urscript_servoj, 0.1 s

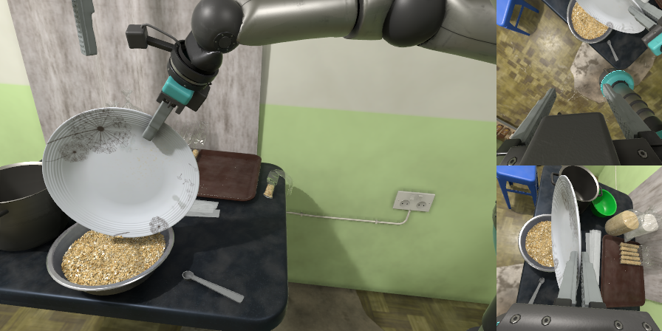R joints 102 -20 -106 50 79 -58 -152, 545 228 303, 59 21 -78, 67 -68 32, 6. L joints -26 131 32 71 125 -100 5, 396 390 468, 0 0 -100, 0 -100 0, 80. Torso joints 241. Camera 52 430 510, 67 -58 -47, -64 -77 5
servoj([1.7739, -0.3437, -1.8535, 0.8740, 1.3808, -1.0125, -2.6538]) # right
rq_move(237) # right
servoj([-0.4614, 2.2945, 0.5517, 1.2325, 2.1864, -1.7425, 0.0816]) # left
rq_move(0) # left
set_torso([0.241])

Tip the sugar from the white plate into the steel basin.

servoj([1.7828, -0.3174, -1.8674, 0.9902, 1.2828, -0.9827, -2.6582]) # right
rq_move(254) # right
servoj([-0.4613, 2.2897, 0.5497, 1.2421, 2.1835, -1.7361, 0.0850]) # left
set_torso([0.245])
